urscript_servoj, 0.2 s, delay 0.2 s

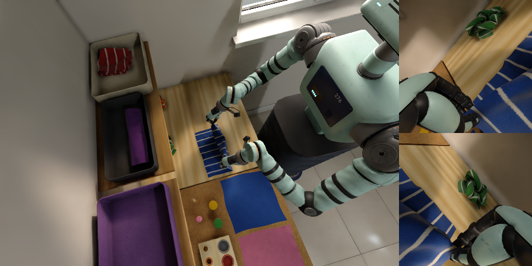R joints 19 20 -22 114 40 -102 60, 459 -155 99, 1 0 -100, 100 9 1, 0, tips 13 31 105, 18 42 105, 3 42 106. L joints 31 23 -42 111 41 -108 88, 452 82 98, 1 0 -100, -100 2 -1, 0, tips 14 -34 103, 18 -47 104, 3 -46 104. Torso joints 299. Base. Camera 569 264 955, -3 -40 -92, -97 22 -7
servoj([0.3268, 0.3484, -0.3810, 1.9951, 0.7003, -1.7825, 1.0412]) # right
rq_move(255) # right
set_thumb([0.013, 0.031, 0.105]) # right
set_index([0.018, 0.042, 0.105]) # right
set_middle([0.003, 0.042, 0.106]) # right
servoj([0.5382, 0.4079, -0.7331, 1.9413, 0.7095, -1.8874, 1.5274]) # left
rq_move(255) # left
set_thumb([0.014, -0.034, 0.103]) # left
set_index([0.018, -0.047, 0.104]) # left
set_middle([0.003, -0.046, 0.104]) # left
set_torso([0.299])
set_base([0.000, 0.000, 0.0000])

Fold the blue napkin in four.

servoj([0.3554, 0.3626, -0.4110, 1.8998, 0.5914, -1.6024, 1.0026]) # right
set_thumb([0.014, 0.044, 0.101]) # right
set_index([0.017, 0.034, 0.102]) # right
set_middle([0.003, 0.038, 0.103]) # right
servoj([0.5772, 0.4272, -0.7805, 1.8534, 0.6039, -1.7452, 1.5239]) # left
set_thumb([0.014, -0.039, 0.101]) # left
set_index([0.017, -0.043, 0.104]) # left
set_middle([0.003, -0.045, 0.104]) # left
set_base([0.000, 0.000, 0.0003])
